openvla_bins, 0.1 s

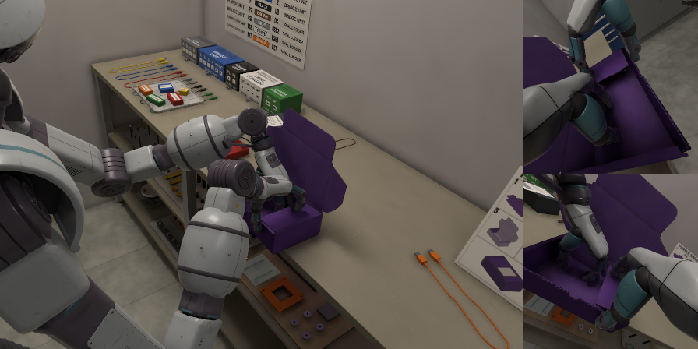R 40 108 1193, 11 74 66, 81 -46 37, 101, tips 22 -4 153, 31 118 155, 5 118 154. L 25 89 1317, -5 81 58, -66 -46 59, 51, tips 21 -22 153, 30 -93 154, 6 -92 154. Base. Camera 1697, 6 -82 -57

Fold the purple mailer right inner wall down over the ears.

128 131 130 126 123 129 215 127 129 128 127 128 128 128 128 128 128 128 128 128 128 128 77 128 128 128 128 128 128 128 128 128 128 128 128
